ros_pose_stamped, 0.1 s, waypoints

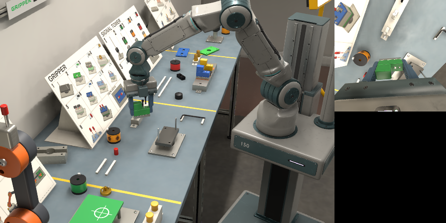R 367 -403 106, 0 1 -100, -80 60 0, 60. Base. Camera 1440 457 899, -71 -49 -50, -57 82 0
pose: {position: {x: 0.3668, y: -0.4025, z: 0.1061}, orientation: {x: -0.446, y: 0.895, z: 0.003, w: 0.001}}
gripper: {position: 0.0595}
base: {forward: 0.0000, left: 0.0000, turn_left: 0.000}

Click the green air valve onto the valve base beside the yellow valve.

pose: {position: {x: 0.3662, y: -0.4021, z: 0.1074}, orientation: {x: -0.447, y: 0.895, z: -0.001, w: 0.002}}
gripper: {position: 0.0495}
base: {forward: -0.1147, left: 0.0039, turn_left: -0.069}
